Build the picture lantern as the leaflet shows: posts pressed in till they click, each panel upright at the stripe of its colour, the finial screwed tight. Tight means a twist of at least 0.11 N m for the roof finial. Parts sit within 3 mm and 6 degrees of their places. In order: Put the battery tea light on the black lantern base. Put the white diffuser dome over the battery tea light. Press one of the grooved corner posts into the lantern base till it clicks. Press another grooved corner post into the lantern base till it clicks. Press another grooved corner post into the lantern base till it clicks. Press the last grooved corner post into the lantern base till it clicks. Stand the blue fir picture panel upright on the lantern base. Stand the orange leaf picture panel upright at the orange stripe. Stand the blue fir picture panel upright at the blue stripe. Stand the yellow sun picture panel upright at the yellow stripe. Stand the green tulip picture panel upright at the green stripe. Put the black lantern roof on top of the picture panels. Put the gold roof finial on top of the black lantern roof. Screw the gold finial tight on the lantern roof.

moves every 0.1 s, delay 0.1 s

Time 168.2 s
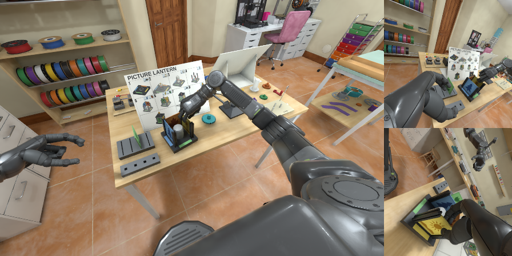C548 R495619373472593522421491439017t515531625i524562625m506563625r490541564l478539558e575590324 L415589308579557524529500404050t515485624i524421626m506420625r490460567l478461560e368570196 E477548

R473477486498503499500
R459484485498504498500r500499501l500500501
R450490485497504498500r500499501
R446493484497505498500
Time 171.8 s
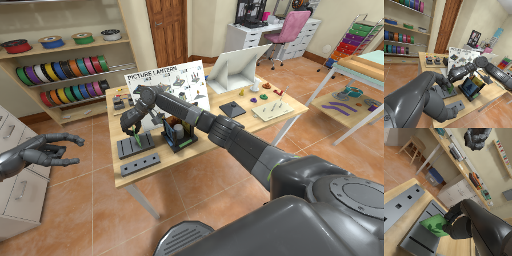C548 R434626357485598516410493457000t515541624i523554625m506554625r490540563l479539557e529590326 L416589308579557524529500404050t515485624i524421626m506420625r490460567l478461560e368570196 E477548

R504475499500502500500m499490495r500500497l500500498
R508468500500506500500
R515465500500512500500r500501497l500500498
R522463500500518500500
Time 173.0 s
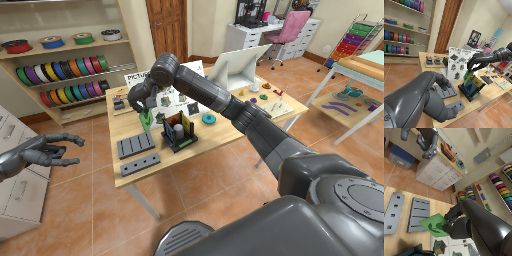C548 R456591357497597522402492520000t515541625i523554626m506553625r490542556l478541551e551580333 L416589308579557524529500404050t515485624i524421626m506420625r490460567l478461560e368570196 E477548

R534485500499524500500
R535492500500523499500
R538498501500523499500
R540504501500523499500
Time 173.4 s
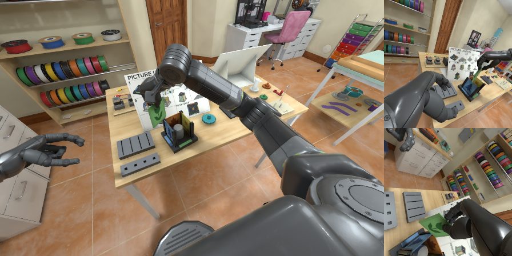C548 R470586357504598522414492550000t515541625i523554626m506553625r490542556l478541551e558579333 L416589308579557524529500404050t515485624i524421626m506420625r490460567l478461560e368570196 E477548

R541509501500523500500
R540512500500523500500
R535511500499520499500
R527508500499515499500t501517493i499492496r500501499
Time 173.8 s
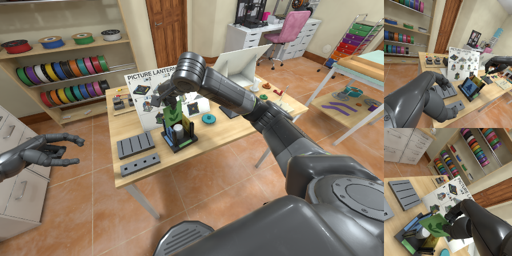C548 R485589357510598519434492574000t515541625i523554626m506553625r490542556l478541551e567582330 L415589308579557524529500404050t515485624i524421626m506420625r490460567l478461560e368570196 E477548

R517505501500509499500
hold
hold
hold
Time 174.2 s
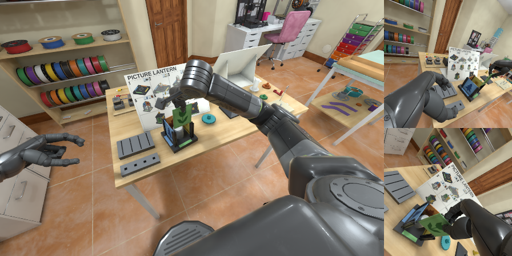C548 R491592357513598518442493581000t515541624i524554625m506553625r490543556l478541551e569583330 L415589308579557524529500404050t515485624i524421626m506420625r490460567l478461560e368570196 E477548

hold
hold
R501502499501498500500
R500504499502497499500
R500506499502497498500
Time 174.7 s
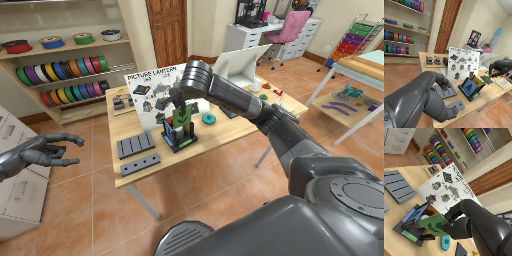C548 R491592357513597519440492580000t515541624i524554625m506553625r490543556l478541551e569583329 L415589308579557524529500404050t515485624i524421626m506420625r490460567l478461560e368570196 E477548

R500504499502497498500
R501503500
R501500500
hold
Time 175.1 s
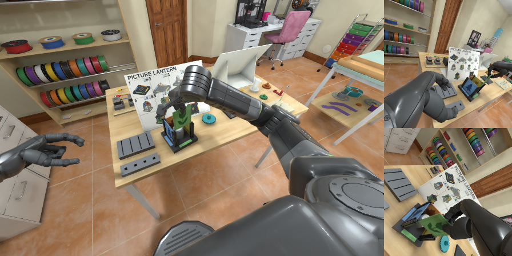C548 R490594357515597521438492578000t515541624i524554625m506553625r490543556l478541551e570584329 L415589308579557524529500404050t515485624i524421626m506420625r490460567l478461560e368570196 E477548

hold
R501500500
R502501500
R502503500
R502503500
R501504499
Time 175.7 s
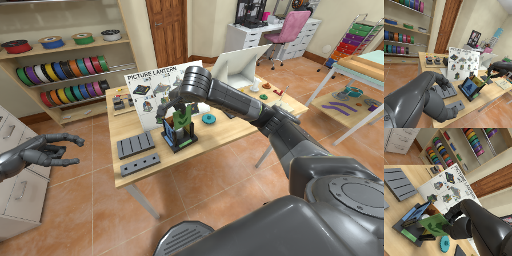C548 R491595358514597521438492578000t515541624i524554625m506553625r490543556l478541551e570584329 L415589308579557524529500404050t515485624i524421626m506420625r490460567l478461560e368570196 E477548

R501504499
R501504499
R501503500t501517494m500490495
R501502500
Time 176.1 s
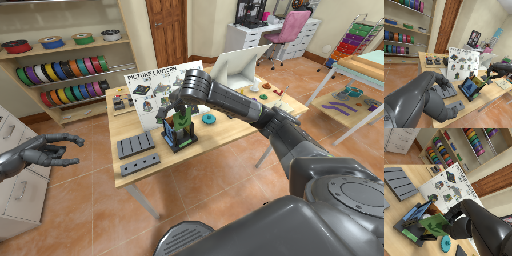C548 R490597357514597521438492578000t515541624i524554625m506553625r490543556l478541551e570585328 L415589308579557524529500404050t515485624i524421626m506420625r490460567l478461560e368570196 E477548

hold
hold
hold
R501507500
R501516500
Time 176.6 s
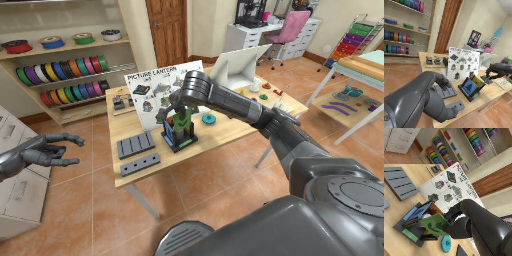C548 R490597358514597521438492578000t515541625i524554625m507553625r490543556l478541551e571585328 L415589308579557524529500404050t515485624i524421626m506420625r490460567l478461560e368570196 E477548

R501524499
R501526499
R501528500
R502528500e508509492
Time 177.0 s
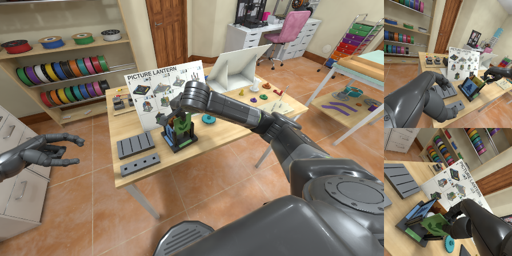C548 R490606357515597521438492578000t515541625i524554625m507553625r490543556l478541551e573590325 L415589308579557524529500404050t515485624i524421626m506420625r490460567l478461560e368570196 E477548

R502528500
R501526500
R501521500
R501514500
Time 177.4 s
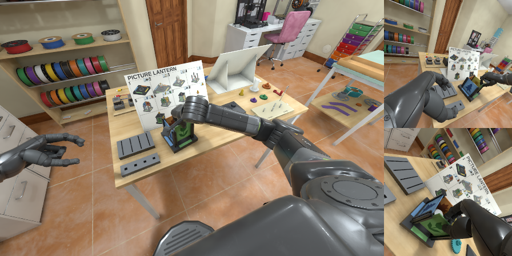C548 R490618358515597521438492578000t516541625i524554625m507553625r490543556l478541551e575594322 L415589308579557524529500404050t515485624i524421626m506420625r490460567l478461560e368570196 E477548

R501509500
R501508500i498493497m499489494
R501505500
hold
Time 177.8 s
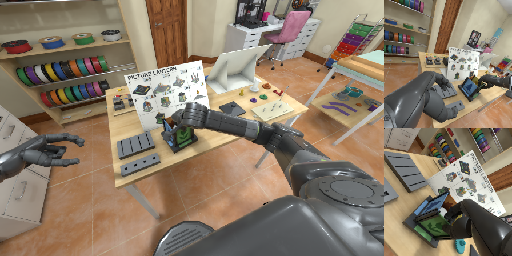C548 R490622358514597521438492578000t516541625i523554625m508553625r490543556l478541551e575595321 L415589308579557524529500404050t515485624i524421626m506420625r490460567l478461560e368570196 E477548

hold
R501500499t500509497i499497499m498495497
Rt499500500i501500500m499500500
R501499499t500499500i500501500m500501500
Rt500498500i500501500m501501500
R501499500t500498500i499502500m501502500
Rt500497500i500503500m500502500
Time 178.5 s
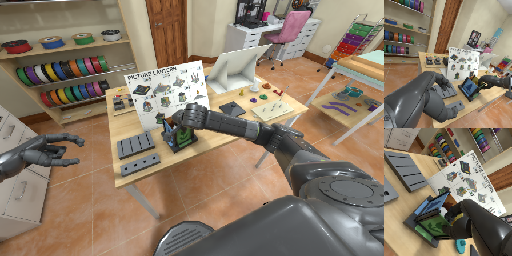C548 R490622357515597521438492578003t516538625i523556625m509555625r490543556l478541551e575595321 L415589308579557524529500404050t515485624i524421626m506420625r490460567l478461560e368570196 E477548

Rt500492499i500508500m500508499r500499504l500499501
Rt500494499i500506500m499507499r500499503l501498505
Ri500503500m498505500r500498507l500499504
Rm498501501r500499504l500499503
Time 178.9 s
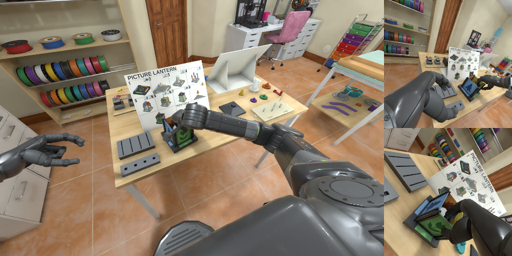C548 R490622357514597521438492578016t515532624i523563625m508563625r490541560l478540555e575595321 L415589308579557524529500404050t515485624i524421626m506420625r490460567l478461560e368570196 E477548

Rl500500502
Rr500500502
R501498499l501500502
R500492498r500500502
R500484497500501501500t499496501i500504501m500504500r500500502l500500502
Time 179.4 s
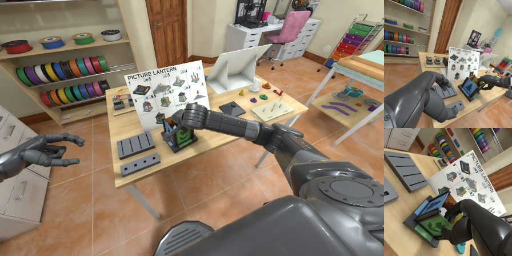C548 R490621357515597521438492578016t516531624i523562625m507562625r490541564l479540557e575595321 L415589308579557524529500404050t515485624i524421626m506420625r490460567l478461560e368570196 E477548

R506478501502505504500t499491501i500509501m500509500l500500502
R515479507504511508500t500486500i500514500m500514500
R526488516505517512500t500483500i500516500m500516500
R533499521506521516500t500482500i500517500m500517500
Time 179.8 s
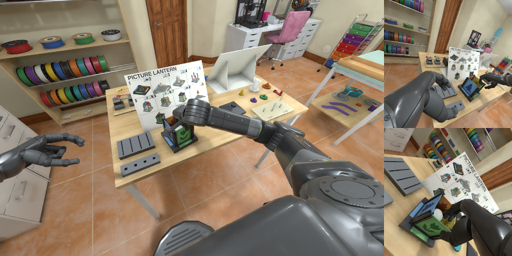C548 R493614359510597523447485583038t515521625i523574626m507574626r490541565l478539559e579594320 L415589308579557524529500404050t515485624i524421626m506420625r490460567l478461560e368570196 E477548

R536508523507523517500t500482500i500517500m500517500e531506480
R533513522507522516500t500482500i500517500m500518500e527507480
R525512517506517512500t500482499i500514500m500518500e517506484
R517509512504512508500t500488498i500510499m500513500
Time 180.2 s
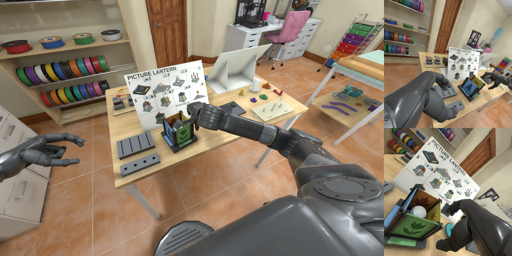C548 R505617368497595531478469593085t515497625i524597626m507597626r490541566l479539560e589596313 L415589308579557524529500404050t515485624i524421626m506420625r490460567l478461560e367570196 E477548

R509504506502507504500i500507498
hold
hold
hold
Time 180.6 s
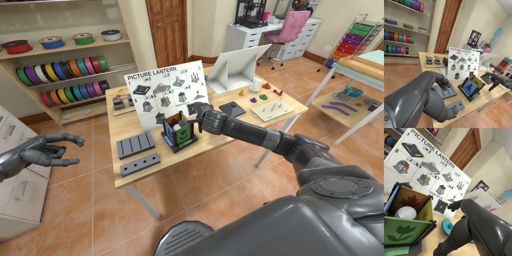C548 R509619370494594534488466593096t515488623i524606624m507606626r490541566l479539560e590597311 L415589308579557524529500404050t515485624i524421626m506420625r490460567l478461560e368570196 E477548

hold
hold
R500500500
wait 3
Rm500499500
Ri497500500m499483499
Ri494500500m498454485
Ri493499500m499443461
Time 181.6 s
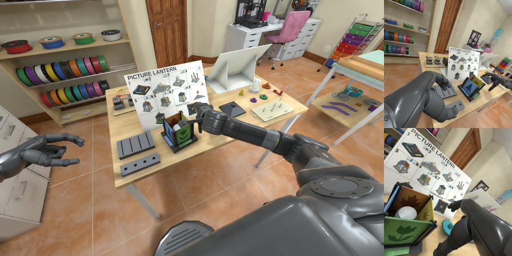C548 R508619370495594534487466593096t515488623i522606624m506595625r490541566l479539560e590597311 L415589308579557524529500404050t515485624i524421626m506420625r490460567l478461560e368570196 E477548

Ri494499500m501460454
Rm501484466
Ri499500500m501497485
hold
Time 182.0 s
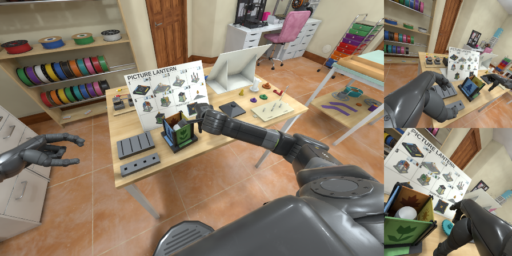C548 R508619370495594534487466593072t515488623i515606624m506544577r490541566l479539560e590597311 L415589308579557524529500404050t515485624i524421626m506420625r490460567l478461560e368570196 E477548

hold
R507501505502504504500t500505501i500495501
R515503510504510507500t500510502i500489502
R526507517505517512500t500512501i500489501
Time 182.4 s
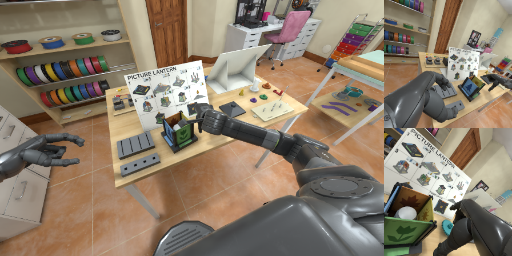C548 R510619371493593535492464593067t515491624i515602625m506544575r490541566l479539560e591598309 L415589308579557524529500404050t515485624i524421626m506420625r490460567l478461560e368570196 E477548

R532508522507522516500t500512500i500488500
R537510525508525519500t500510500i500488500e509509483
R539510526509527519500t500510500i500488500e505510485
R539510527508527519500t500512500i500490500
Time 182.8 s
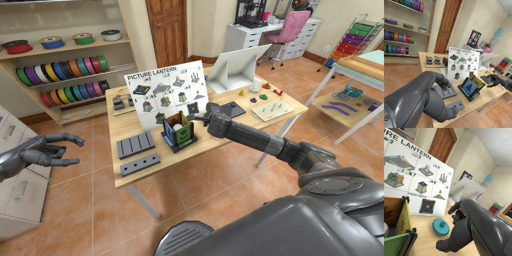C548 R522622380485587547527458587044t515506625i515586625m506544575r490541566l479539560e595602303 L415589308579557524529500404050t515485624i524421626m506420625r490460567l478461560e367570196 E477548

R538510527508527519500i500495500
R538510527509527519500t500499500i500498500m500500499
R538510527509528519500t500504499i500492499m500500498r500500499l500500499e487516494
R537510527509528519500t500502500i500499500m500500499r500500501l501500500e484514497
